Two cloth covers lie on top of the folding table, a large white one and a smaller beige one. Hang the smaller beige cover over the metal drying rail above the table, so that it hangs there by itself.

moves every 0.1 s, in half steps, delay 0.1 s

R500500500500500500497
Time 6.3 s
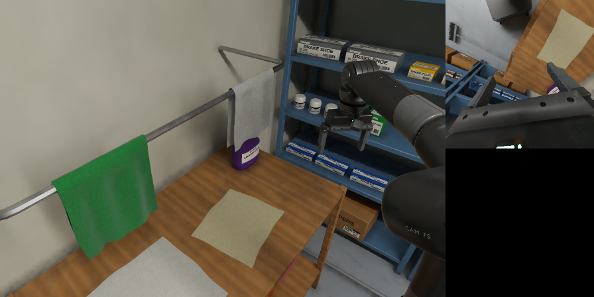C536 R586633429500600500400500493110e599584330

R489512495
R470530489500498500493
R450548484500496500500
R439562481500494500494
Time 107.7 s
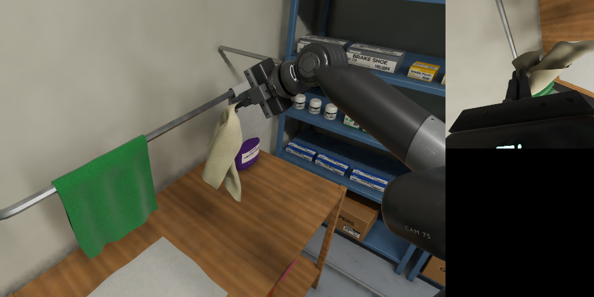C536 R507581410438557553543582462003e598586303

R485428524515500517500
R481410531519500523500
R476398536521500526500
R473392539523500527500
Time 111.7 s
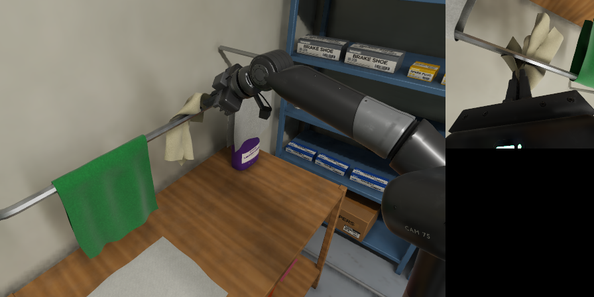C536 R489591428439558554469545417003e594584328

R513536484479516509500
R513536484477516508500
R511536485477514508500
R510538487478514506500
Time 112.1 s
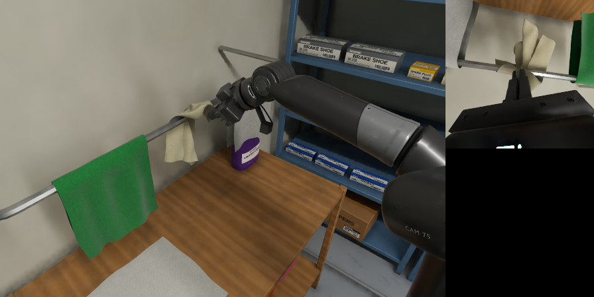C536 R492598424442563552456530415003e595584324

R506538490480514507500
R500538494482514506500
R497538501485514505500
R494540504487512505500
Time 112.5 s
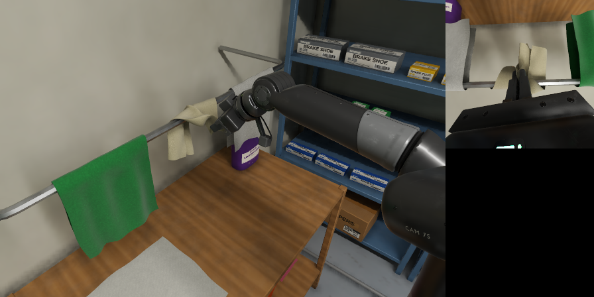C536 R493607422444567548446515417003e596584323

R491542507487512505500
R490542509487512505500
R491540507490512504500
R493532506492510503500
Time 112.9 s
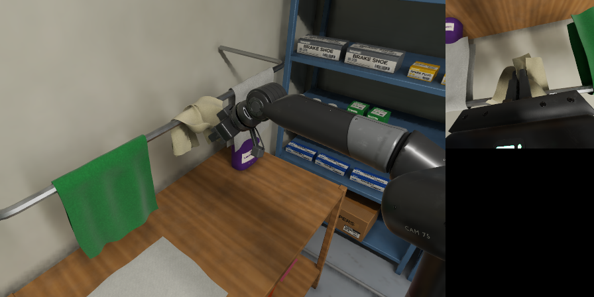C536 R491616423445570547438504421003e594584326

R494518504495504502500
hold
hold
hold
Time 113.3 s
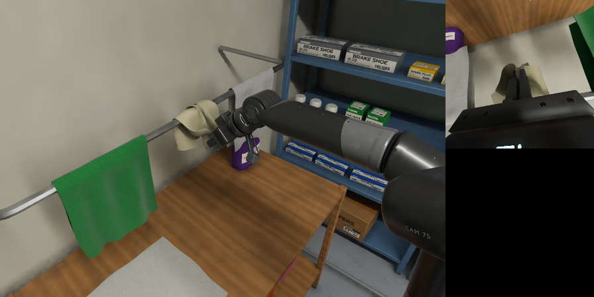C536 R490620424446571546435500424003e594584327

hold
hold
hold
hold
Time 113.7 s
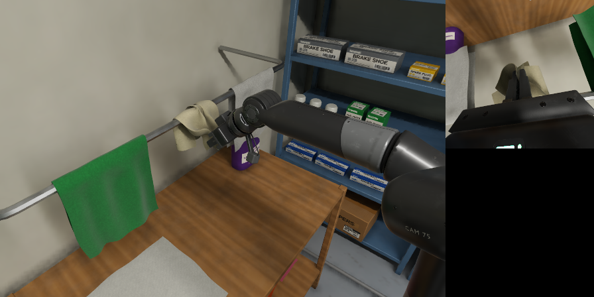C536 R490620424446571546435500424003e594584327

hold
hold
hold
hold
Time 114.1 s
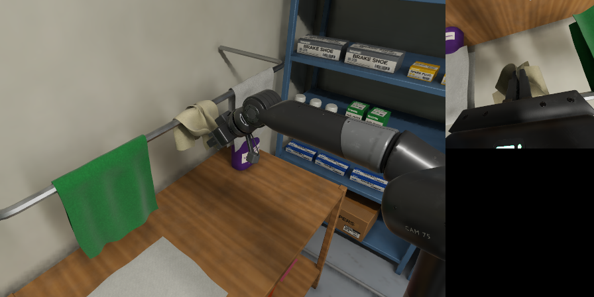C536 R490620424446571546435500424003e594584327

hold
hold
hold
hold
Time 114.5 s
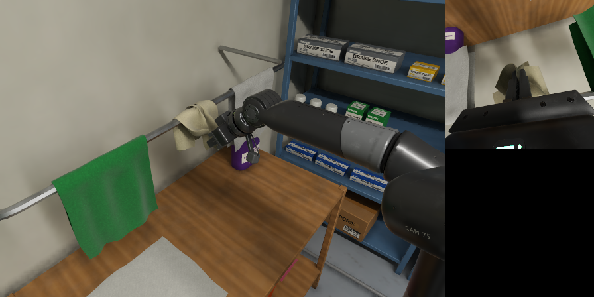C536 R490620424446571546435500424003e594584327

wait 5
R500508500
R497516501
R496518505
R496518505
R497518503
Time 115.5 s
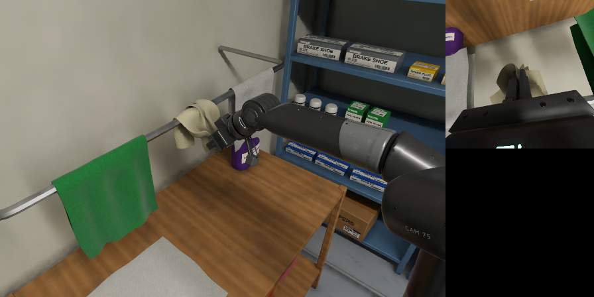C536 R489623425446571546435500424003e593584328

R497516503
R497510501
hold
hold
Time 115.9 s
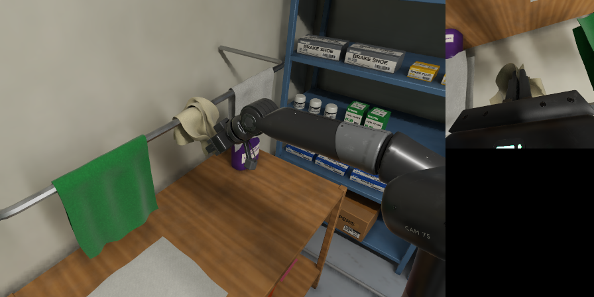C536 R489626425446571546435500424003e593585329

hold
hold
hold
hold
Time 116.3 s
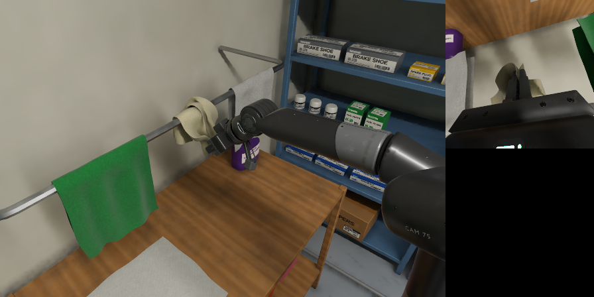C536 R489626425446571546435500424003e593585329

hold
hold
hold
hold
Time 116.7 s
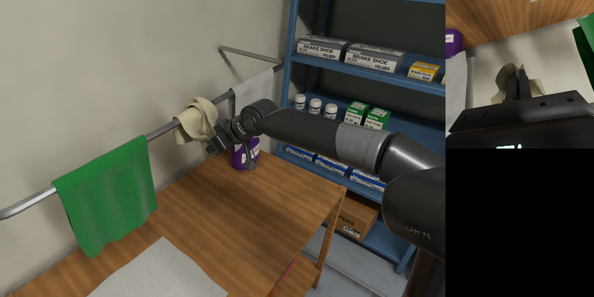C536 R489626425446571546435500424003e593585329

hold
hold
hold
hold
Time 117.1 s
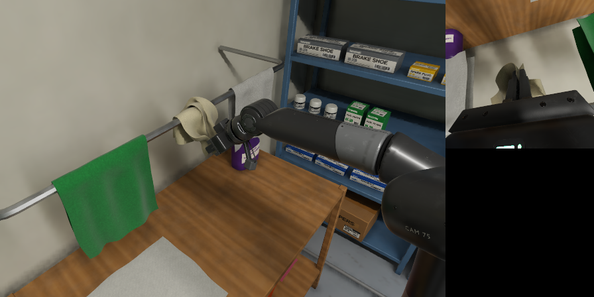C536 R489626425446571546435500424003e593585329

hold
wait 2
R497494503
R492490508
R492488510
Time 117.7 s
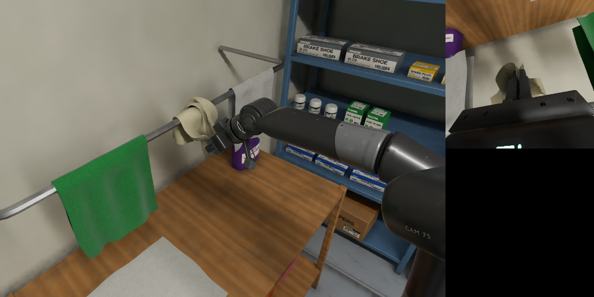C536 R488626426446571546435500424003e593585329

R492488508
hold
R497498501
hold
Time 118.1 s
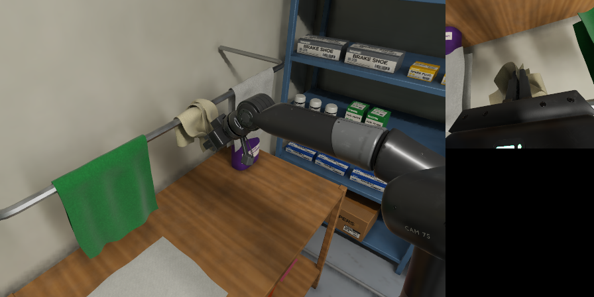C536 R487624427446571546435500424003e592585331

hold
hold
hold
hold
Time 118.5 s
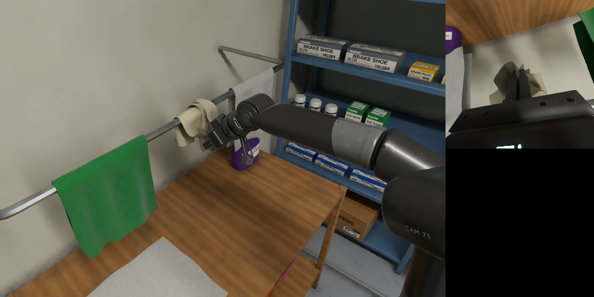C536 R487624427446571546435500424003e592585331

hold
hold
hold
hold
R500498500500502500540
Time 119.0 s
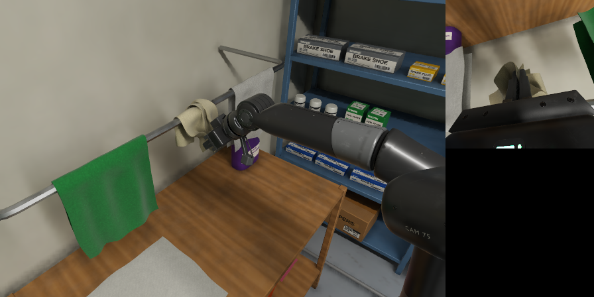C536 R487624427446571546435500424003e592585331

R500498500500502500540
R500500500500500500540
R502500501500500500540
R502500501500500500540
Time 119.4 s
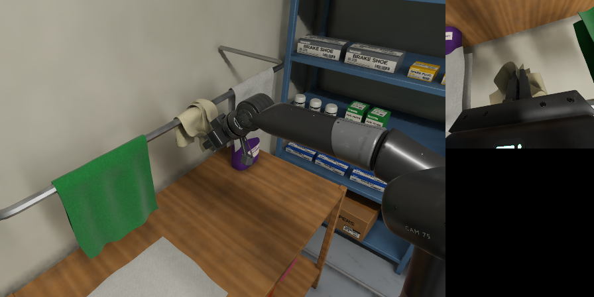C536 R487624427446571546435500424003e592585331

R500500500500500500540
R500500500500500500540
R500498500500500500540
R500498500500500500532
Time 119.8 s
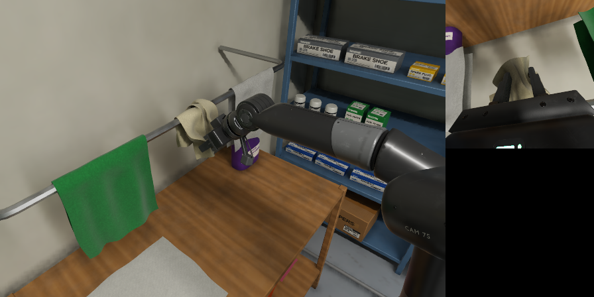C536 R487624427446571546435500424042e592585331

hold
hold
hold
hold
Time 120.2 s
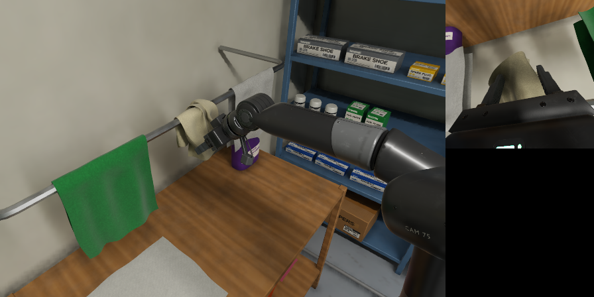C536 R487624427446571546435500424070e592585331

hold
hold
hold
hold
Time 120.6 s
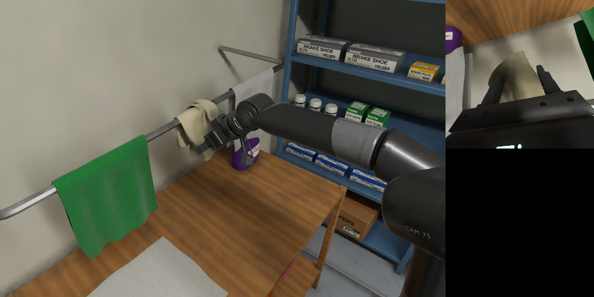C536 R487624427446571546435500424070e592585331

hold
hold
hold
hold
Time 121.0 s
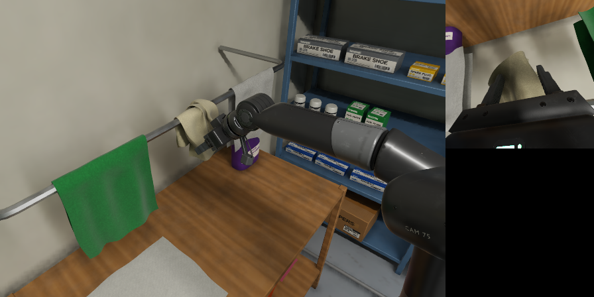C536 R487624427446571546435500424070e592585331

hold
hold
hold
hold
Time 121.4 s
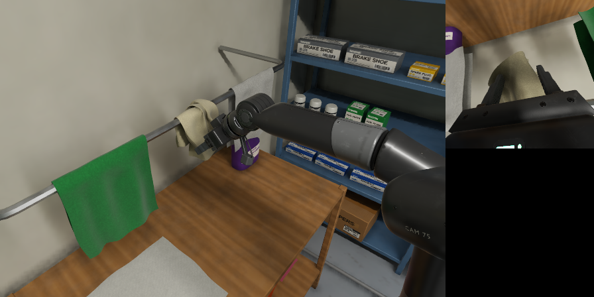C536 R487624427446571546435500424070e592585331

hold
hold
hold
hold
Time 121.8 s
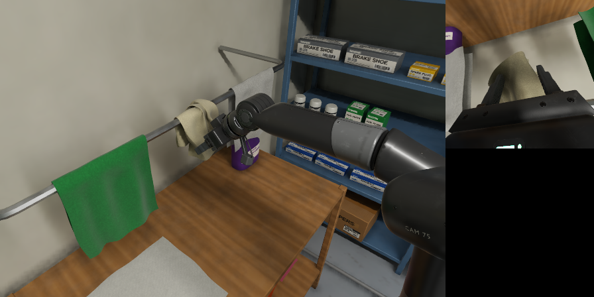C536 R487624427446571546435500424070e592585331

hold
hold
hold
hold
hold
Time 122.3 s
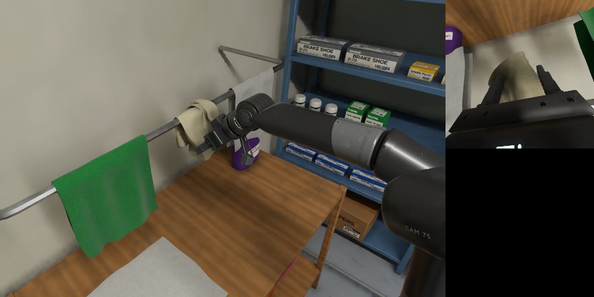C536 R487624427446571546435500424070e592585331

hold
R508498492
R517494485
R520492483
R520494483
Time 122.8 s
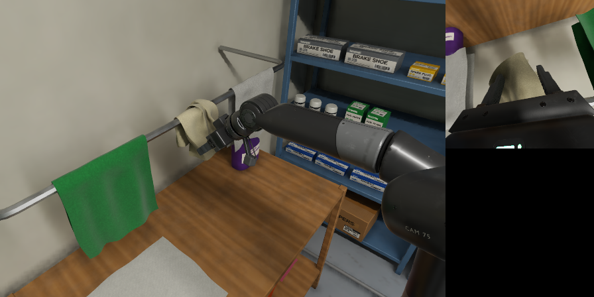C536 R489623425446570546435500424070e593585329

R521492481
R524492480498500499505
R527490477
R531488474500500500514
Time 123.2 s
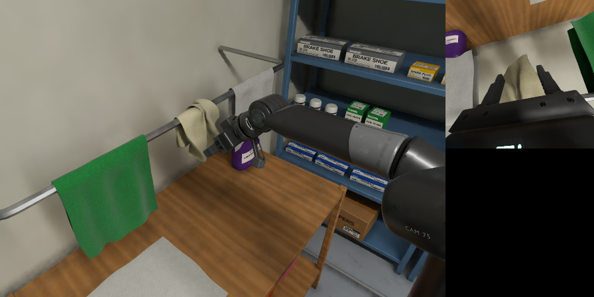C536 R494622421447571546435500424070e596584323

R541484465
R550480458500500500524
R555476451
R557476452500500500517
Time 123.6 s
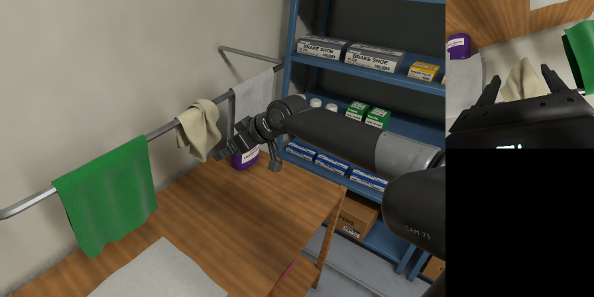C536 R503618413446570546435500424091e601585313

R558478450
R554478453498500499507
R545480460
R537486470
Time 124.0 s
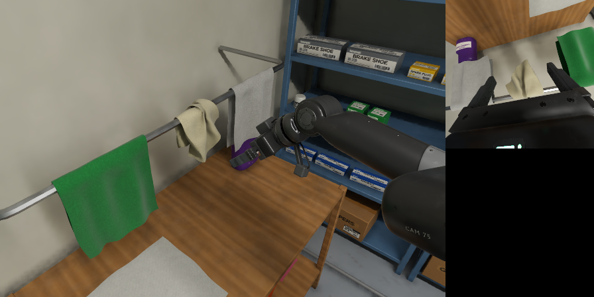C536 R515613402446570546435500424110e608587299

R522492483
hold
hold
hold
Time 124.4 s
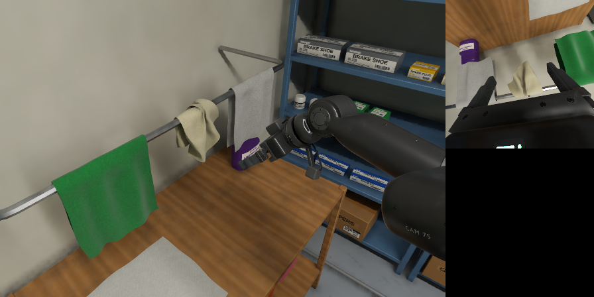C536 R519611399446571546435500424110e611588294

hold
hold
hold
hold
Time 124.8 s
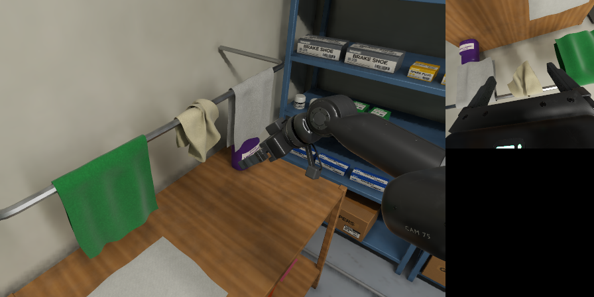C536 R519611399446571546435500424110e611588294

hold
hold
hold
hold
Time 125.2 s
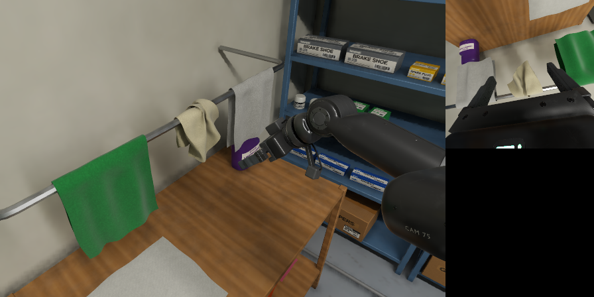C536 R519611399446571546435500424110e611588294

hold
hold
hold
hold
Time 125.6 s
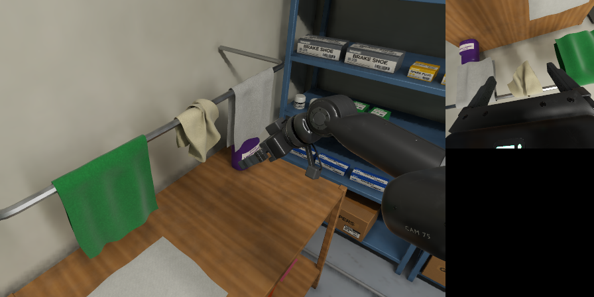C536 R519611399446571546435500424110e611588294

done
